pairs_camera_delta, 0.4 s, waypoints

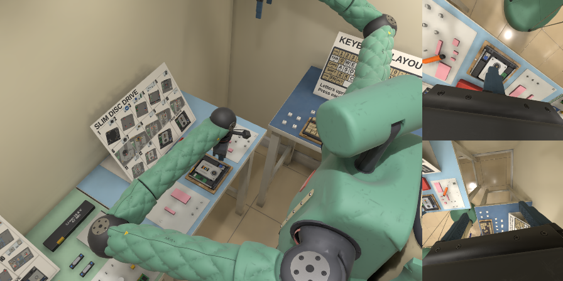R 211 -531 1396, 0 63 78, 44 -70 57, 110. L 39 63 1324, -1 63 78, -20 76 -61, 0. Camera 1978, 0 -63 -78

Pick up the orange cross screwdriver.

R: position x=+0 y=+0 z=+0 | L: position x=-1 y=-5 z=+8 rotation rx=+1.3 ry=+0.4 rz=+3.1 grip=+27
